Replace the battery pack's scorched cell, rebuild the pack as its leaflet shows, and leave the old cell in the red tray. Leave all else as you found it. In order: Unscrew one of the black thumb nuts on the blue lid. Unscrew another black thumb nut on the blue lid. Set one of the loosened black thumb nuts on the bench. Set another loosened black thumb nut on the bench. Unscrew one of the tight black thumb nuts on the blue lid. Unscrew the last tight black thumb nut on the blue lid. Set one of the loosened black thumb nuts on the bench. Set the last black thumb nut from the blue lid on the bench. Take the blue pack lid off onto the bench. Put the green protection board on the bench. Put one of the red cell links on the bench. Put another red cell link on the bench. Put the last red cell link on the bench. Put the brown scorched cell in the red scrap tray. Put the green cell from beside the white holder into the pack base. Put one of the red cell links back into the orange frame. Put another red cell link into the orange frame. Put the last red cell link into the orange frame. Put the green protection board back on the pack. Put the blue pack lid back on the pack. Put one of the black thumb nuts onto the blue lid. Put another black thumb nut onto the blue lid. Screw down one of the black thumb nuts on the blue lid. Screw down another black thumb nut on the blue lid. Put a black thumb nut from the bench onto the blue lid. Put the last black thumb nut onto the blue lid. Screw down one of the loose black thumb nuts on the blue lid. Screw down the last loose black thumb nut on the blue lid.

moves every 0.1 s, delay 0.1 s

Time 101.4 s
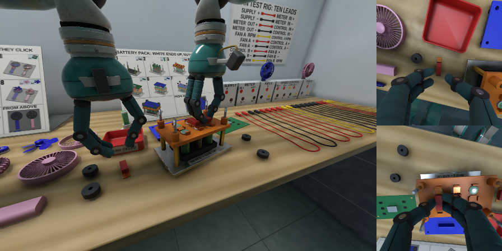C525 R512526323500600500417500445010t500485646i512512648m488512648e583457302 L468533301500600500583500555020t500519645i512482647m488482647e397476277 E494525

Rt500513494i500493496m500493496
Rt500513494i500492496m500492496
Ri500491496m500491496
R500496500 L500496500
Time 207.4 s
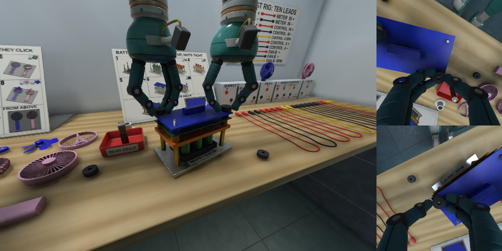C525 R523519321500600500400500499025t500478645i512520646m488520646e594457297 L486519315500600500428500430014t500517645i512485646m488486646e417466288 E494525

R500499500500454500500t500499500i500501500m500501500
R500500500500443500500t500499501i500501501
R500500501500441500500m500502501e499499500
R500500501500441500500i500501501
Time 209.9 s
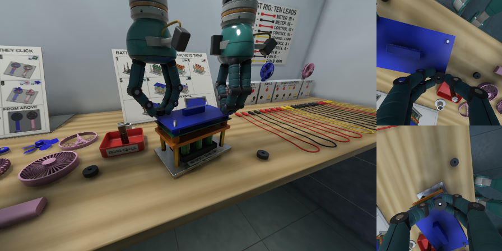C525 R524519321501600500517500401014t500483645i512513646m488516646e594460297 L486519315499600500428500430014t500517645i512485646m488486646e417466288 E494525

hold
Rt500514494m500488496 Lt500484494m500510497
Rt500506498i500497499m500495499 Lt500493497i500505498m500505498
Rt500499500i500501500m500501500 Lt500501500i500499500m500499500
Rt500498500i500502500m500502500 Lt500502500i500498500m500498500
Rt500497500i500503500m500503500 Lt500503500i500497500m500497500
Rt500497500i500504500m500504500 Lt500503500i500496500m500496500
Rt500493500i500509500m500507500 Lt500507500i500492500m500491500
Ri500509500 Lt500505500m500491500
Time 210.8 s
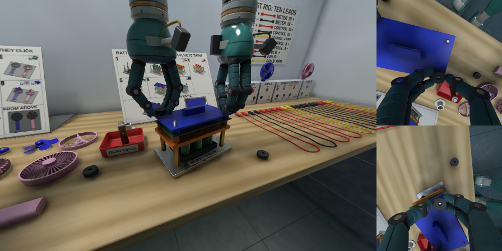C525 R524519321501600500517500401023t500479645i512517646m488520647e594460297 L486519316499600500428500430022t500521645i512481646m488482646e417466288 E494525

Rt500496500 Lm500494500
Ri500503500 Lt500501500
Ri500501501
hold
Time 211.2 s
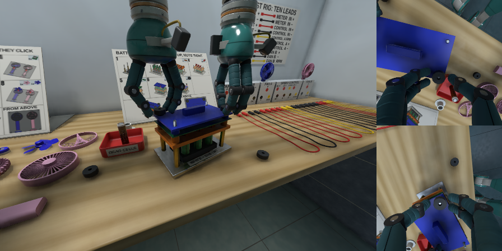C525 R524519321501600500517500401034t500474645i512526647m488525647e594460297 L486519315499600500428500430033t500526646i512475646m488475646e417466288 E494525

hold
R501493500 L500492500
R501483499 L499482500500498499500
R505481497500492501500 L496481498500488499500
R511488496500480501500 L490490494500474500500
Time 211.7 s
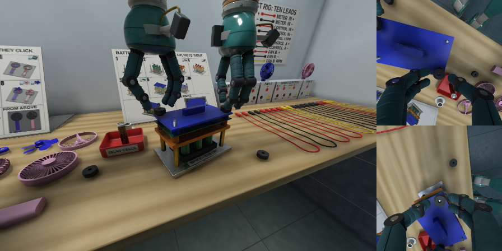C525 R525514320500600500521500402034t500474645i512525647m488525647e595457296 L485514315500600500433500425033t500526646i512475646m488475646e416463288 E494525

R518495493500468500500 L486497491500462500500
R523498490500460500500 L484500490500455500500
R526501488500456500500 L483500489500452500500
R527504488500454499500e524498484 L482500489500451500500
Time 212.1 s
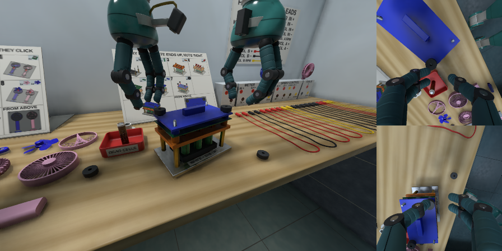C525 R534513316499600500569501428034t500474645i512525647m488525647e605457291 L478513311500600501490501400033t500526646i512475646m488475646e409463285 E494525

R526512488500454499500e523501484 L482502490499451500500
R523522488499455500500e523508484 L482505492499451500500
R520534490499462500500e518513487 L481508492499451500500
R515540494500471500500 L481509493500450500500
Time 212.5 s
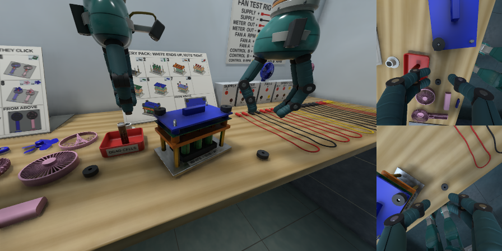C525 R544522312500600500599500483034t500474645i512525647m488525647e614460285 L470515307500600500559500419033t500526646i512475646m488475646e401463280 E494525

R509537497500482500500 L482513492500451500500
R505528499500489500500 L483515491500451500500
R502515500500495500500 L482518490500451500500
R501506499 L481521490500451500500e483505486
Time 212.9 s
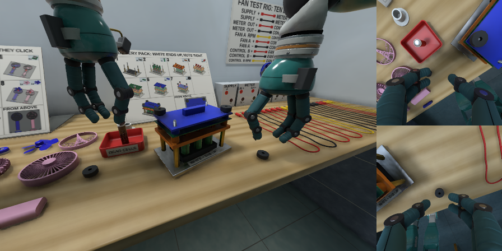C525 R547534311500600500600500503034t500474645i512525647m488525647e615465283 L463521303500600500598500479033t500526646i512475646m488475646e393466275 E494525

L481523491500451500500e484505486
L482523492500451500500
L484522492499456500500
L487519494500463500500
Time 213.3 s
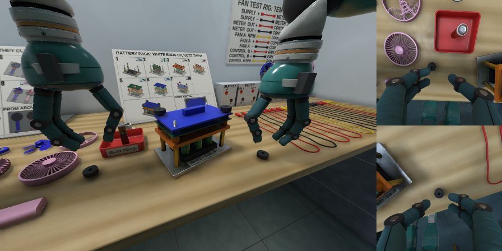C525 R547534311500600500600500502034t500474645i512525647m488525647e616465283 L455531300500600500588500547033t500526646i512475646m488475646e387469269 E494525

L492513496500476500500
L497505498500490500500
hold
hold
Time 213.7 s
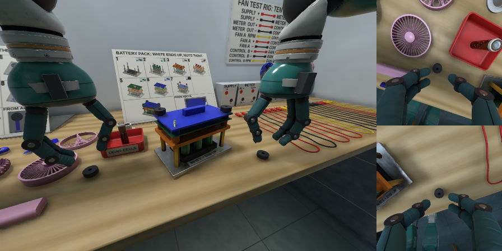C525 R547534311500600500600500502034t500474645i512525647m488525647e616465283 L453534299500600500576500565033t500526646i512475646m488475646e385471267 E494525

R500512501500498500500 L499512499
R499523501501497500500 L498524498
R499527501 L498528498
R500522501t500503500i500495500m500496500 L499524499t500496500i500504500m500503500
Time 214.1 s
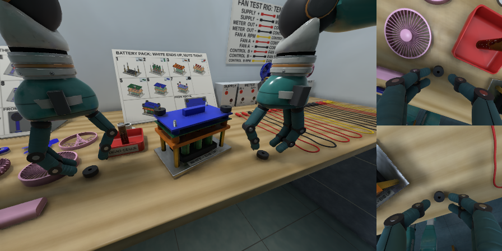C525 R547542311500600500600500505034t500474645i512525647m488525647e615469284 L452542298500600500576500565033t500526646i512475646m488475646e385475267 E494525

R500514500t500511500i500488500m500488500 L499515499t500489500i500511500m500511500
R500504500500500500500t500503499i500497499m500497499 Lt500496499i500502500m500502500
Rt500501500i500497500m500498500 Lt500492498i500505499m500506499
Rt500501500i500498500m500499500 Lt500488495i500508497m500508497
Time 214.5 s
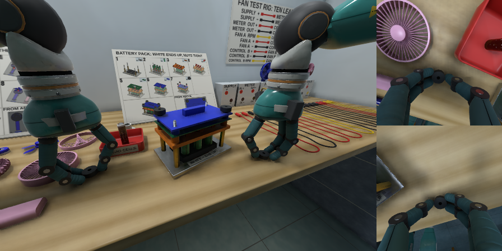C525 R547545311500600500600500505023t500479645i512519646m488519646e614471284 L452546298500600500576500565021t500519645i512481646m488481646e385477266 E494525

Rt500506499i500494499m500495499 Li500509497
Rt500510497i500491497m500491498 Lt500491497i500510497m500507498
Rt500499500i500499499m500498500 Lt500493498i500508498m500505499
Rt500503499i500496499m500498499 Lt500495499i500507499m500503500
